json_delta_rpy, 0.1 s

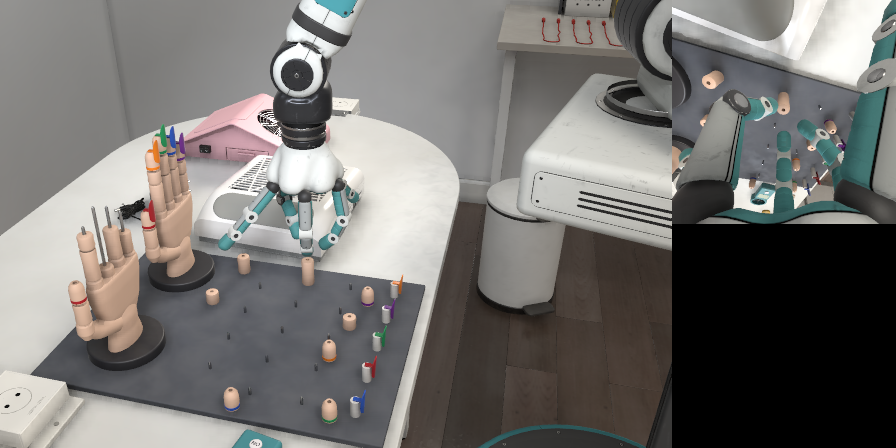R 460 196 87, -1 0 -100, -92 38 1, 33, tips 0 -25 146, 113 -37 129, 15 20 147, -15 20 147, -113 -36 129. Camera -13 907 598, 44 -74 -50, -86 -51 -1

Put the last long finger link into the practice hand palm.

{"arm": {"position": {"x": 0.0, "y": 0.0, "z": -1.0}}}
